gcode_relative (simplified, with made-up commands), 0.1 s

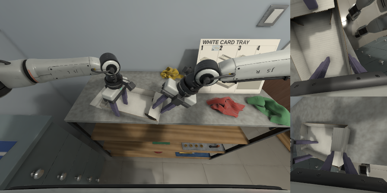R 426 -66 950, 13 44 -89, -25 -85 -45, 37. L 455 127 910, -2 1 -100, -93 36 2, 74. Base. Head 0 49. Camera 147 0 1352, 66 0 -75, 0 -100 0

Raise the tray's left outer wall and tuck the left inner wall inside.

T1 G91 G1 X-0.9 Y-2.0 Z1.1 A-1.9 B0.6 C0.0 S36.3
T2 G91 G1 X0.0 Y0.0 Z0.0 A0.0 B0.0 C0.0 S72.9
